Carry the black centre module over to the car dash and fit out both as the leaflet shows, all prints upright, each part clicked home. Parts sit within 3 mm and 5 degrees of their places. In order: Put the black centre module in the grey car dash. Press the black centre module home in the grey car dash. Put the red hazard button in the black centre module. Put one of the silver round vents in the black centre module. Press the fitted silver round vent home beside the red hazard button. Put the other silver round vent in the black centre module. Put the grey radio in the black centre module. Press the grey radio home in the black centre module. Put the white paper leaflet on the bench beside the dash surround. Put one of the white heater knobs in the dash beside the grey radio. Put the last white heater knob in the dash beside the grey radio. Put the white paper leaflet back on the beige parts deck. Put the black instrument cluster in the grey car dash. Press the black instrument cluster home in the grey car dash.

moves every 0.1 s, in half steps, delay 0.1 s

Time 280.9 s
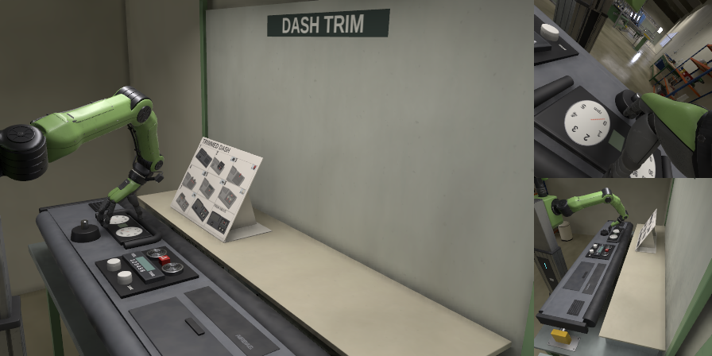C516 R383650634494599509417500444096t516486622i521605624m504608625r487608620e406551596

R500498500
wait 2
Ri500504498
Rt506503502i501508497m500501500
Rt534524502i502513494m500509498r500504499
Rt557556489i504526484m500522495r498514495
Rt552582469i505531476m500535485r497524488
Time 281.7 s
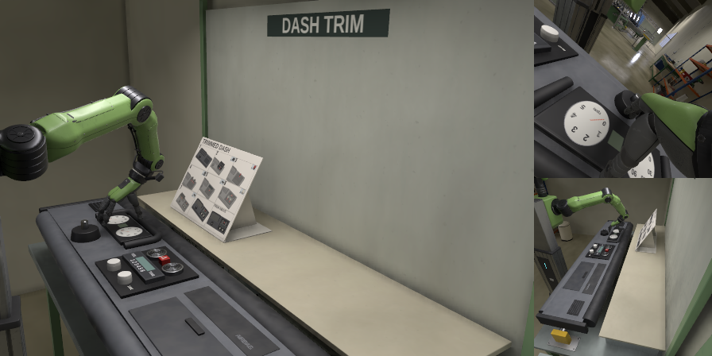C516 R383649634493599509417499444096t537499625i522614621m504614624r487611620e406551596

Rt513589454i504526478m500533481r496526483
Rt485564463i502514486m500528481r497517488
Rt479534480i501504496m500509492r498510491
Rt488511495i499499501m500499500r499507494
Rt495494505i493476518m499479513r500493505
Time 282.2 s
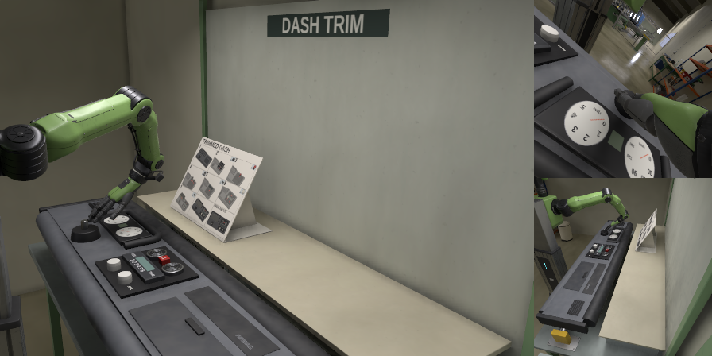C516 R383649634493599509417499444029t562600576i526640602m504649606r483641602e406551596

Rt492479512i490442527m500425514r502452520
Rt481465510i493420520m501405483r506409501
Rt467459500i498433505m502424457r507413461
Rt466458497i501466498r504450448
Rt468458496i500490498m501492482r502487465
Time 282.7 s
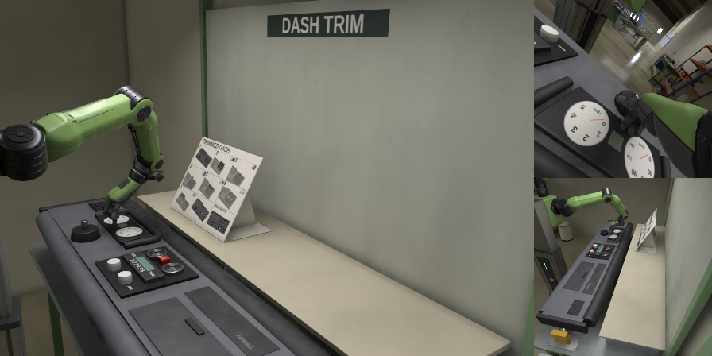C516 R383649634493599509417499444000t555588588i515559627m505547588r489544588e406551596

Rt470458491i499496499
Rt474459491m500499498r500500496
R499502499t473458490i498495499m500499498
R499506499501500499500t474458490m500499498r500500499
R500510500503500497500t474458490i498494498m500500498
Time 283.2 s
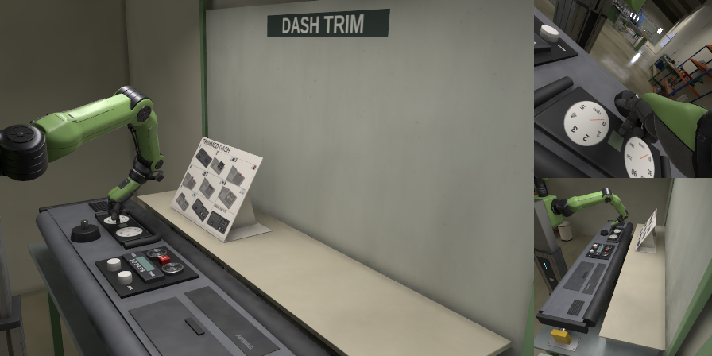C516 R382649634493599509417499444000t552587590i515561628m506543578r490540566e406551596

R500510500t476459491i497494498m500500498
R499510499501500499500t489457484i496497499
R499510499503500497500t494466493i497498499m500501498
R500512500t497488499i496500499
R501516499503500497500t499496499i496499499
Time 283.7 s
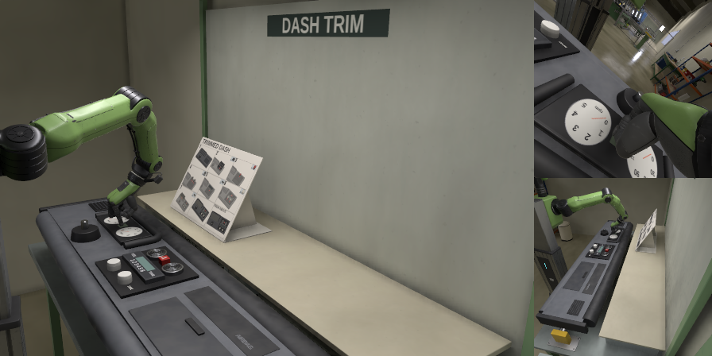C516 R382651633495599511417502444000t529547580i517550625m506543575r490540566e405551596

R503522500t499497499i497499499
R506524503501500496500t498498499i497499500
R503502506499500501500t497499500i498499500
hold
Rt498500500i499500500
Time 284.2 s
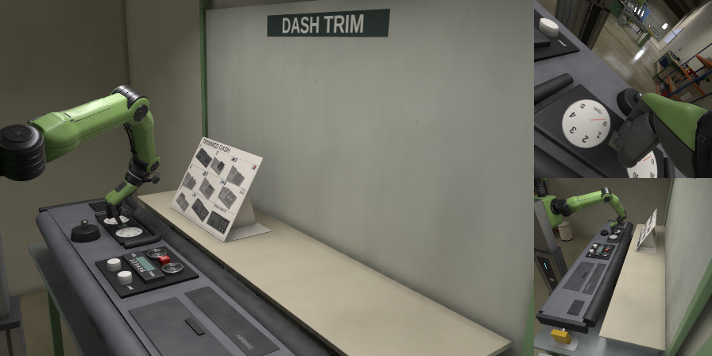C516 R382652633496599511417503444000t526543580i517548624m506544574r490540566e405551596

R503502500t498501500i499500500
Rt497501500
hold
R501492501499502504500t498500500
R501472501497502508500
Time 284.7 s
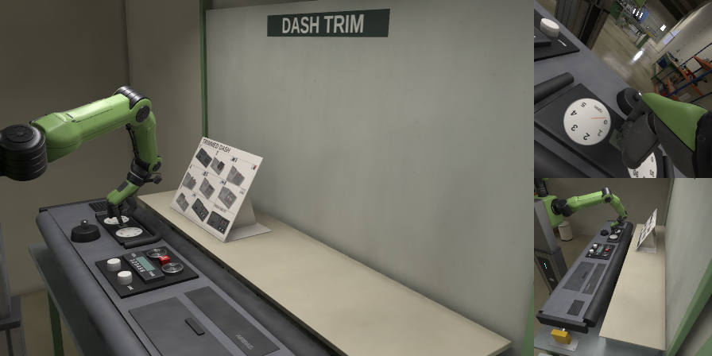C516 R382652634495599511417502444000t522544580i517548625m506544574r490540566e406551596

R496450499493502513500t499500500i501500500
R487430493488500517500i500501500
R480424486487496518500i500501500
R475424483488492517500
R475434483488490514500i500498500
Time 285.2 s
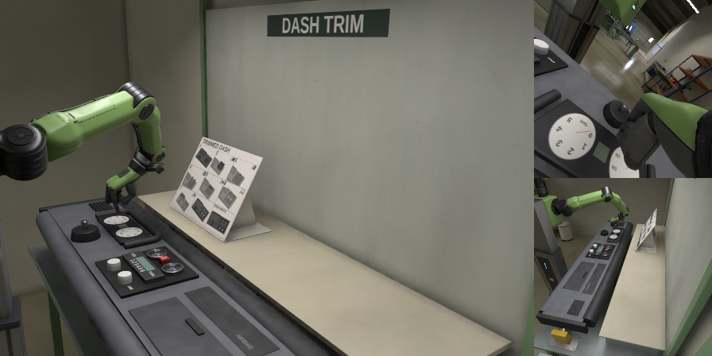C516 R379636632481598503418486444000t521544580i517548624m506544574r490540566e409546592

R479446484490490510500
R485462487493492507500
R492476491i500501500
R496488496497498503500
R497494497
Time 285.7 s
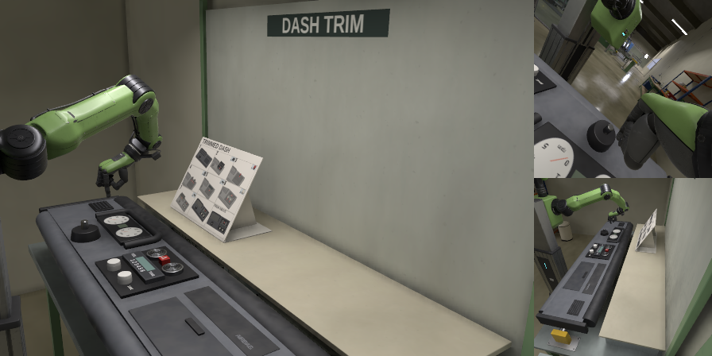C516 R374625629475597495423477440000t521544580i517547624m506544574r490540566e409543591

hold
hold
hold
Rt500500502i499503501m500500501
Rt499498517i499517504m500501511r500499505
Rt496481538i500537504m499509532r499502527
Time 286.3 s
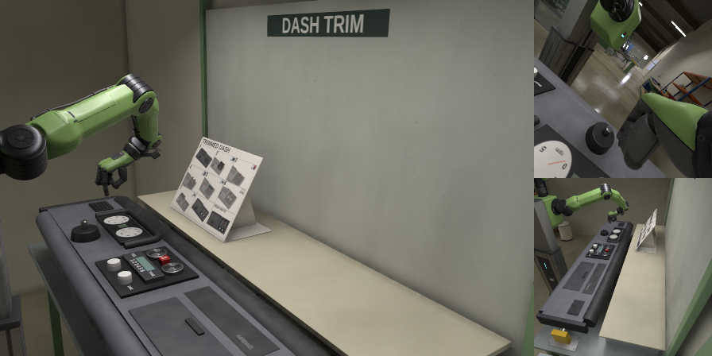C516 R374624628475597495424477440000t521544582i517550625m506544575r490540566e409543591

Rt495458540i503546500m498538546r498529551
Rt495448524i504540496m498559537r497557549
Rt498463506i504523495m499552517r499558527
Rt499482499m500525502r500534506
Rt500493498i501503499m500509499r500517498
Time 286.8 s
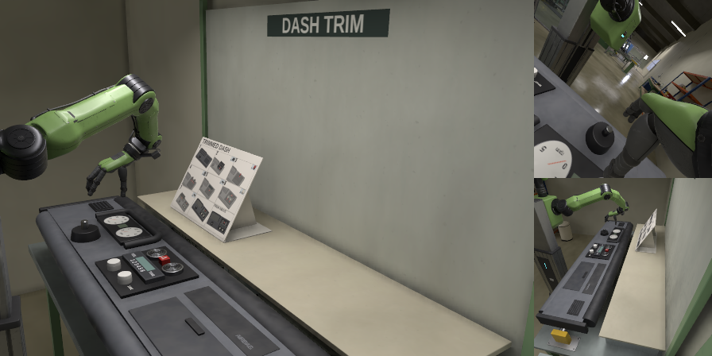C516 R374624628475597495424477440095t515492624i520604624m504602626r488595624e409543591

Rt500497499r500509498
hold
hold
hold
hold
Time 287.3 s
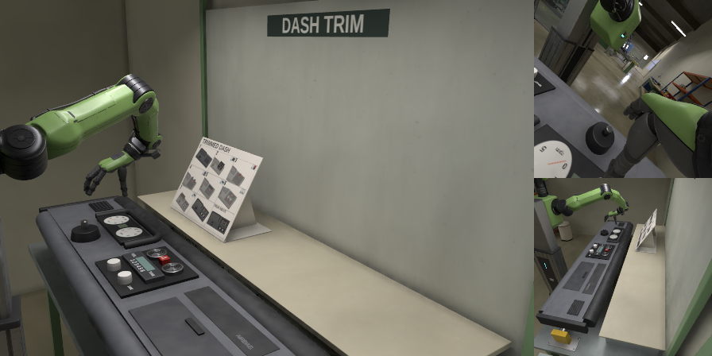C516 R374624628475597495424477440096t515488623i521606624m504606625r488606622e409543591

hold
hold
hold
hold
hold
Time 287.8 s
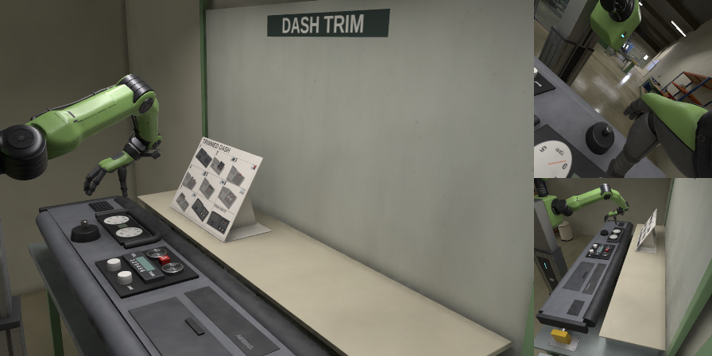C516 R374624628475597495424477440096t515488623i521606624m504606625r488607622e409543591

hold
hold
hold
hold
hold
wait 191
done
